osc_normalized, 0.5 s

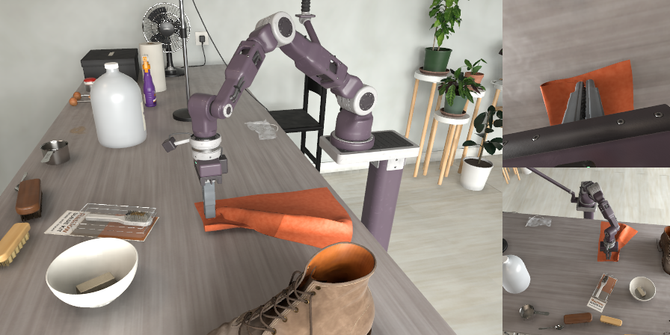R 561 192 15, 0 4 -100, 5 -100 -4, 4. Camera 631 966 510, -19 -88 -44, -98 22 0

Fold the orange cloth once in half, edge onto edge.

[0.011, 0.075, 0.095, 0.000, 0.000, 0.000, 0.90]
